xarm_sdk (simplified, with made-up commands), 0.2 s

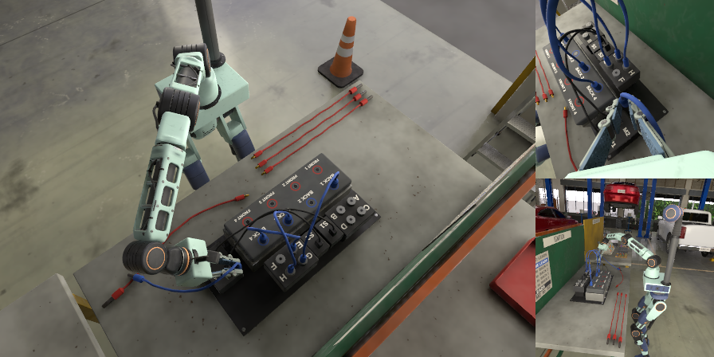R 614 -283 230, 23 53 -82, 92 -40 0, 16. Base. Camera 881 -370 1161, -39 31 -87, 63 78 -1
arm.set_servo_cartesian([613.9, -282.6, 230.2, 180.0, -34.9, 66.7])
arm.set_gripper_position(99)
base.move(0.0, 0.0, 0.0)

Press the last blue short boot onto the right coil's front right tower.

arm.set_servo_cartesian([618.4, -277.0, 228.2, 180.0, -35.4, 67.7])
arm.set_gripper_position(46)
base.move(-0.2, 0.1, 0.0)
